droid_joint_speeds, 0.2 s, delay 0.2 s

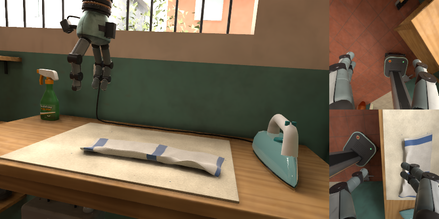R joints -26 32 128 32 -95 65, 290 -299 211, 2 8 -100, 71 -70 -4, 75, tips 0 -47 145, 12 45 146, -12 45 147. L joints 24 0 77 0 -101 90, 545 237 203, 0 0 -100, 0 -100 0, 126, tips 0 75 145, 12 -74 147, -12 -74 147. Torso joints 924. Camera -226 -174 249, 83 -53 -17, -52 -85 7

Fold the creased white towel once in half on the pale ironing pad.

done
